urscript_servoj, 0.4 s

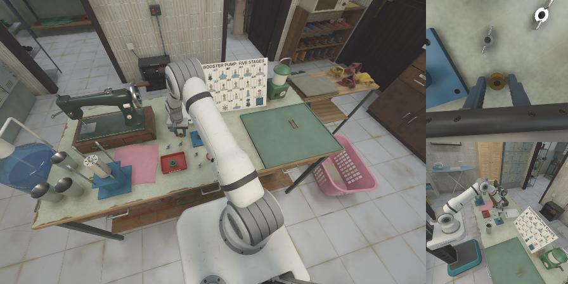R joints -12 59 87 0 34 -150, 646 128 16, 0 0 -100, 30 95 0, 36. Torso joints 580. Base. Camera -7 129 801, 56 -17 -81, -30 -96 0
servoj([-0.2152, 1.0285, 1.5176, 0.0008, 0.5998, -2.6231])
rq_move(171)
set_torso([0.580])
set_base([0.000, 0.000, 0.0000])

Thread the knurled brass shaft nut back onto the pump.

servoj([-0.2152, 1.0294, 1.5164, 0.0008, 0.6005, -2.6230])
rq_move(254)
